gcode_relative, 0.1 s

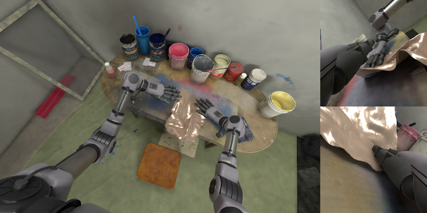R 614 -101 457, 20 33 -92, 45 80 39, 30, tips 56 104 75, 30 143 97, 5 153 102, -20 145 97, -45 124 84. L 541 157 580, 10 -38 -92, -23 89 -40, 29, tips 55 -104 75, 30 -143 97, 5 -153 102, -20 -145 97, -44 -122 85. Base. Camera 216 26 1247, 39 18 -91, 42 -91 0

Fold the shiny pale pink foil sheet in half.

T1 G91 G1 X0.0 Y0.0 Z0.0 A0.0 B0.0 C0.0 S14.6
T1 M100 (middle) 0.0 0.0 0.9
T2 G91 G1 X2.5 Y-13.0 Z-5.2 A0.0 B0.0 C1.5 S29.4
